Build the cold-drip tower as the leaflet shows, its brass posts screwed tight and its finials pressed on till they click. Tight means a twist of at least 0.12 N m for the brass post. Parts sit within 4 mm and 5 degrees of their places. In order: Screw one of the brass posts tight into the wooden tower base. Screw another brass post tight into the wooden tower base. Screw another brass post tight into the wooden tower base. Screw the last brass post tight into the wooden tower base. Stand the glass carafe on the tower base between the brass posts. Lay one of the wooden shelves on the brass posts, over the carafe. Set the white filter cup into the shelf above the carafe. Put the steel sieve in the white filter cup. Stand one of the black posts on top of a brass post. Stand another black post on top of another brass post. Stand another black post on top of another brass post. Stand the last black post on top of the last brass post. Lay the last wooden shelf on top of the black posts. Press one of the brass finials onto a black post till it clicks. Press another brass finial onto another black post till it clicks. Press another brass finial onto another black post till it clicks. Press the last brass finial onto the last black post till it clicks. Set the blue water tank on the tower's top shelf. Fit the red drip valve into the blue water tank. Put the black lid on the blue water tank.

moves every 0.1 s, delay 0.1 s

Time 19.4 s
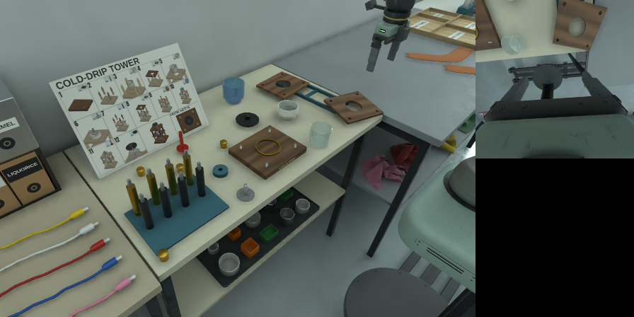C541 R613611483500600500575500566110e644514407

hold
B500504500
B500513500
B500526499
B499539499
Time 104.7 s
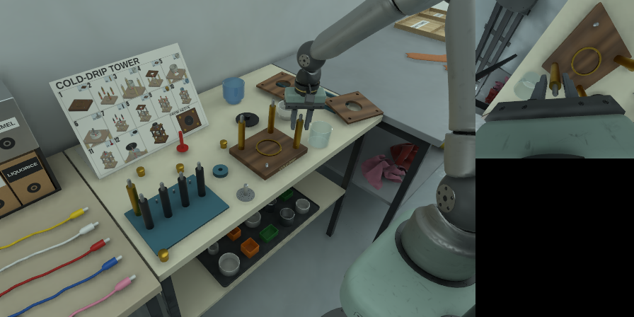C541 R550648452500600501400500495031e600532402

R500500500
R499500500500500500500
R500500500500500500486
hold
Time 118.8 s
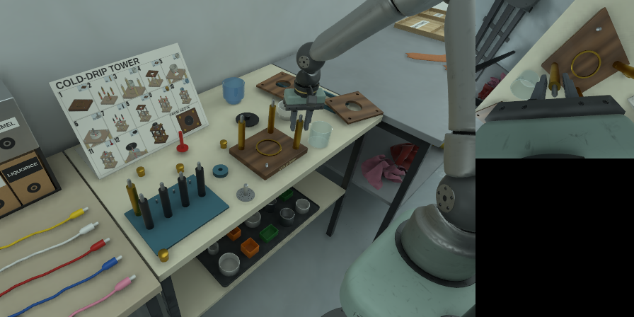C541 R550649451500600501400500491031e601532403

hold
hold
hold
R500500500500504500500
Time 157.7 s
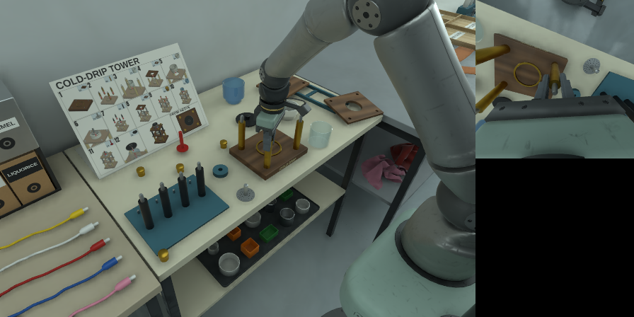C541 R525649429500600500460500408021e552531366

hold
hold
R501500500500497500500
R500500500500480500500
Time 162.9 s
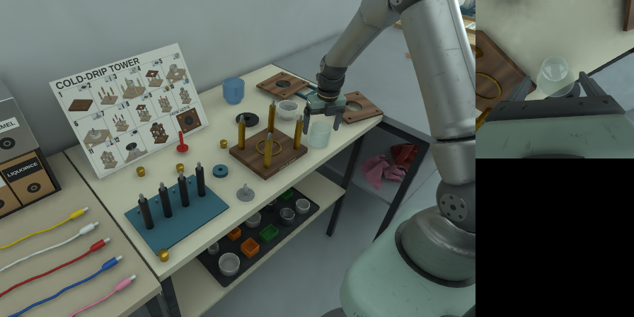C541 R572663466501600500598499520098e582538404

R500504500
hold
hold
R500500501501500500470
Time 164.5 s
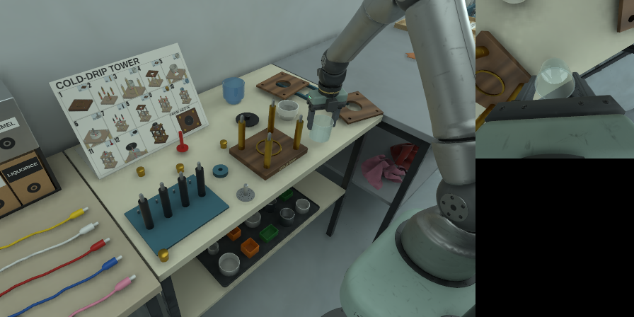C541 R572655466501600501598499520071e583534401

R488451496499497500500
R484452495500497500500
R480453494500496500500
R473458493500494500500
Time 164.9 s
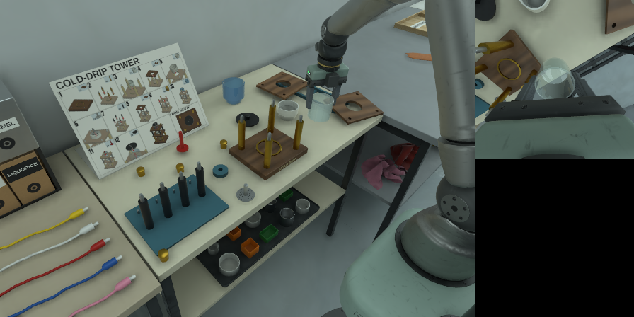C541 R567634464501600501597499524071e585526390

R466466491500492500500
R459480487500491500500
R455495484500490500500
R456510484499490500500
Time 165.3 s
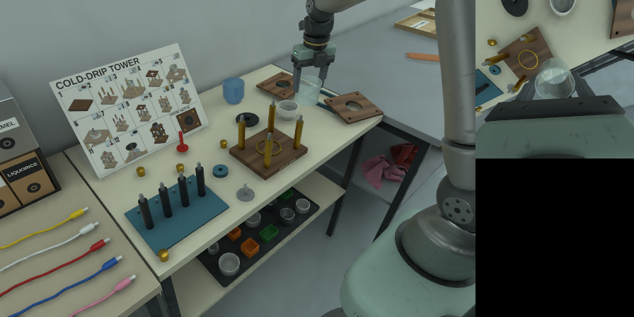C541 R552619460501600501594499534071e583523383

R460521486500491500500
R468534490500493500500
R475542492500494500500
R482546494500496501500
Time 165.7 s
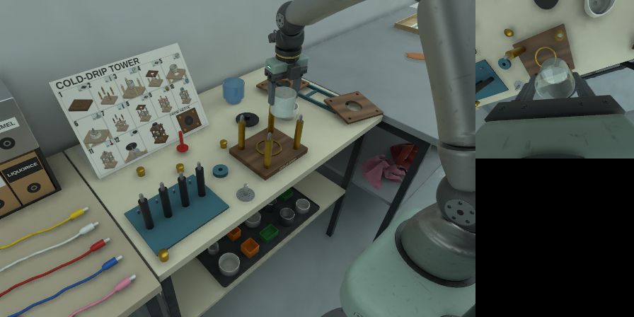C541 R535628454501600501588499547071e575527385

R488546495500497501500
R494539496
R496531497500499500500
R498520499
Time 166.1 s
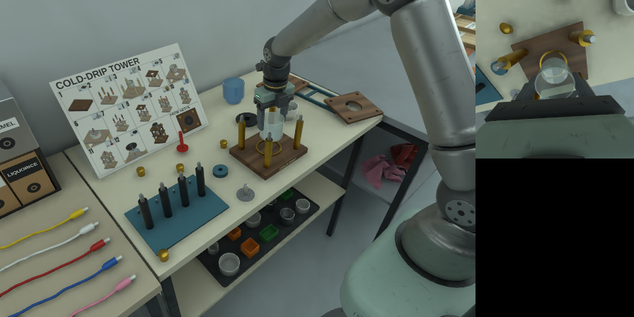C541 R529648452501600500586500551071e568534392

R499512500
R500506500
R500503500
hold
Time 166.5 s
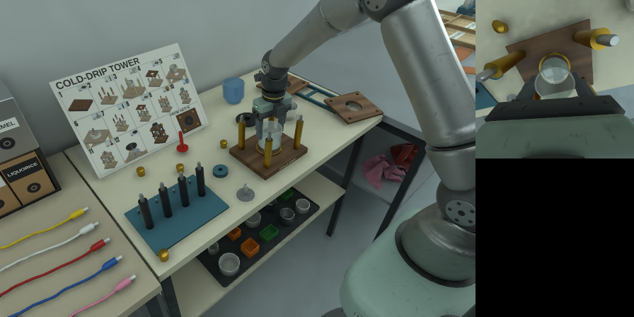C541 R528654451500600500586499552071e566537394

hold
hold
R500501501501500500500
R500503502
R500504501
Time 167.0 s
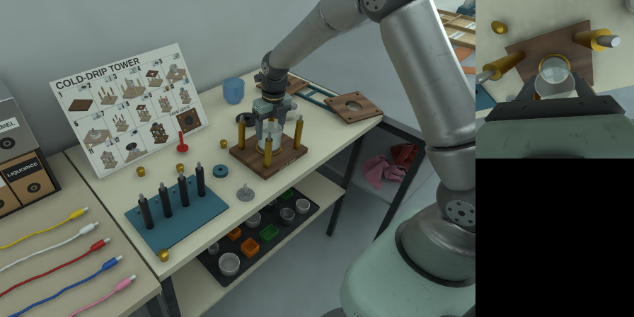C541 R528655452500600501586499552071e566537394

R500505500
R500505499
R499506500
R500506500
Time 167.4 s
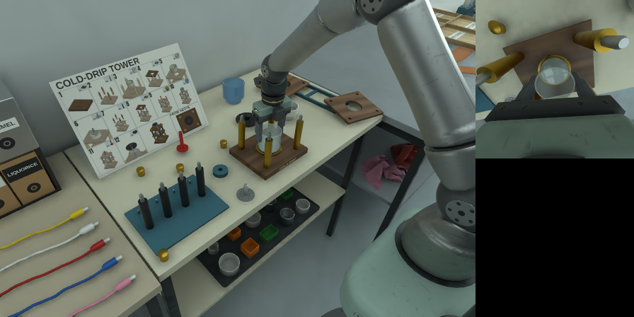C541 R528657452500600501586499552071e565538395

R500505500
R500503500
hold
R500500500
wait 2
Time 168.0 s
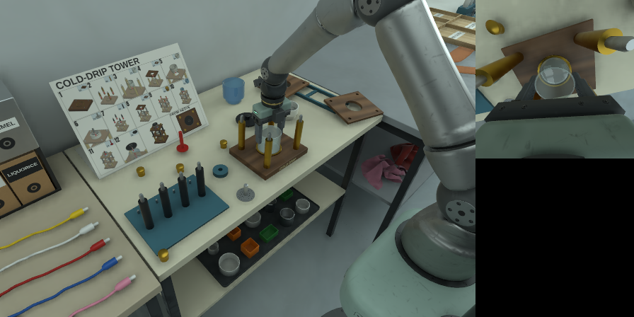C541 R528659452500600501586499552071e565539396

hold
hold
hold
R500500500500500500517
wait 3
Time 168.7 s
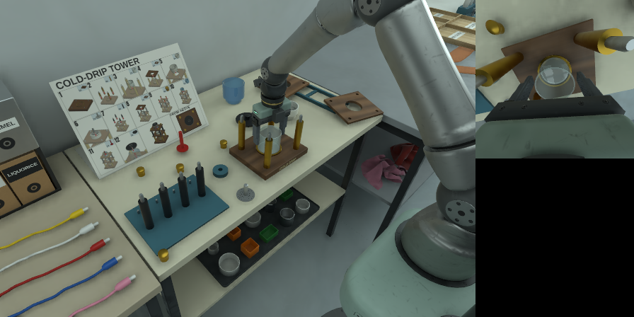C541 R528659452500600501586499552088e565539396

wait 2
R499488500
R501476502
R510470507501500501500
R520472514
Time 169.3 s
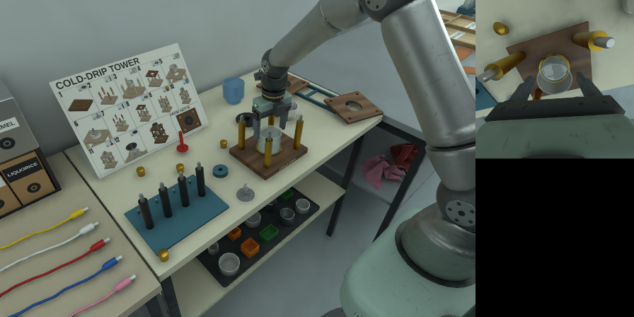C541 R529652452500600501586499552088e566536394

R533483522501501501500
R541495529501502501489
R543501532501502501500
R542503533501501501500
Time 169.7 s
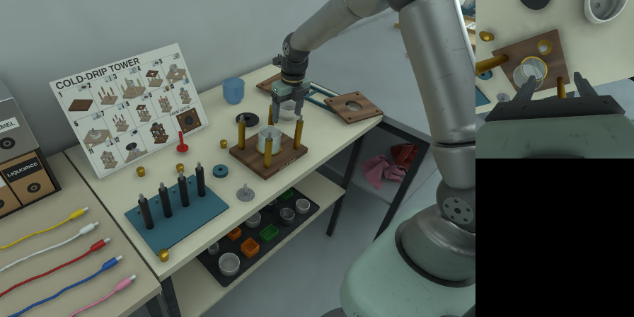C541 R544646463499600503587500550077e575533395

R543504535501501501500
R545504536501502501500
R545504535501502502500
R545505533501501502500
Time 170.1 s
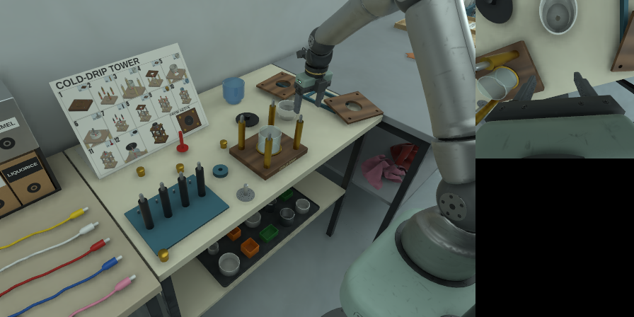C541 R566648481496600504588501548077e586538406

R544505533502501501500
R542506532502502501500
R543505532
R544504531501501501500
